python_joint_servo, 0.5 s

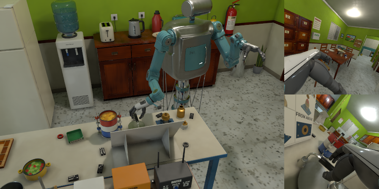R joints -6 14 25 100 -38 -89 82, 246 -591 89, -8 -29 -95, -27 -91 30, 42, tips 15 19 125, 21 75 126, 4 75 125. L joints 32 16 -18 139 1 -93 87, 503 158 458, 66 -57 -50, -71 -69 -14, 96, tips 15 12 123, 21 -106 124, 4 -106 125. Torso joints 410. Base. Camera 1379 -1145 1097, -74 39 -54, 48 88 -2
right.servo_j([-0.110, 0.237, 0.440, 1.745, -0.662, -1.555, 1.426])
right.gripper.move(0.042)
right.move_thumb(0.015, 0.019, 0.125)
right.move_index(0.021, 0.075, 0.126)
right.move_middle(0.004, 0.075, 0.125)
left.servo_j([0.563, 0.271, -0.306, 2.420, 0.013, -1.617, 1.515])
left.gripper.move(0.096)
left.move_thumb(0.015, 0.012, 0.123)
left.move_index(0.021, -0.106, 0.124)
left.move_middle(0.004, -0.106, 0.125)
torso.move(0.410)
base.move(0.000, 0.000, 0.000)

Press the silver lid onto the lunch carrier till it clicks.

right.servo_j([-0.110, 0.236, 0.440, 1.744, -0.661, -1.554, 1.426])
right.gripper.move(0.027)
right.move_thumb(0.015, 0.027, 0.125)
right.move_index(0.021, 0.066, 0.126)
right.move_middle(0.004, 0.068, 0.125)
